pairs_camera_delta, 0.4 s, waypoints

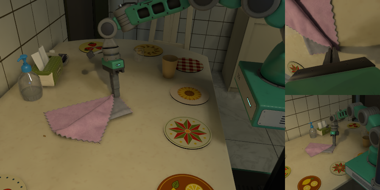R -108 -6 1035, 8 93 35, -50 -27 83, 4. Camera 1357, 5 -83 -55

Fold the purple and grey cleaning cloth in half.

position x=+0 y=+0 z=+0 rotation rx=-0.1 ry=+0.0 rz=-0.1 grip=+29
